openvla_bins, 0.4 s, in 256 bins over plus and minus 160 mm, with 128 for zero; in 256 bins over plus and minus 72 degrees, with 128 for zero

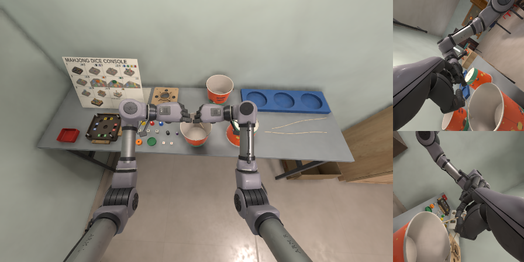R 4 -46 680, -54 9 83, -84 -4 -54, 0, tips 14 43 108, 21 49 110, 5 45 62, -12 43 55, -28 40 51. L -48 -46 643, 49 11 86, -87 9 48, 5, tips 16 -32 108, 22 -60 110, 5 -44 74, -11 -40 66, -27 -38 60. Base. Head 0 62. Camera 1596, 0 -47 -88

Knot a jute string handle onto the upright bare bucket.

127 131 141 106 141 125 0 128 128 128 128 128 128 128 128 128 128 128 128 128 128 128 116 152 132 188 129 155 12 128 128 128 128 128 128 128 128 128 128 128 128 128 128 128 128 128 128 128 128
